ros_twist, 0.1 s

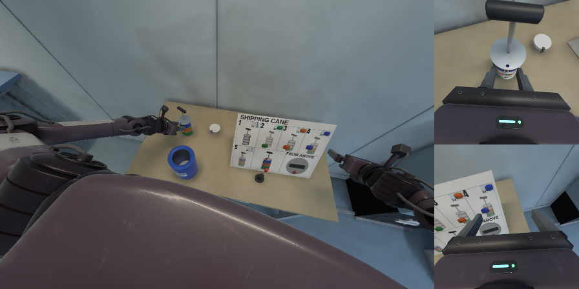R 513 -338 265, 77 0 -64, 0 -100 0, 110. L 509 410 101, 68 -19 -71, -28 -96 0, 44. Base. Camera 116 26 750, 47 19 -86, 37 -93 0

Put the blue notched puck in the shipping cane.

right_twist: {linear: {x: 0.000, y: 0.000, z: 0.000}, angular: {x: 0.00, y: 0.00, z: 0.00}}
right_gripper: {position: 0.110}
left_twist: {linear: {x: -0.052, y: 0.011, z: 0.005}, angular: {x: 0.00, y: 0.00, z: 0.00}}
left_gripper: {position: 0.044}
cmd_vel: {linear: {x: 0.000, y: 0.000}, angular: {z: 0.00}}
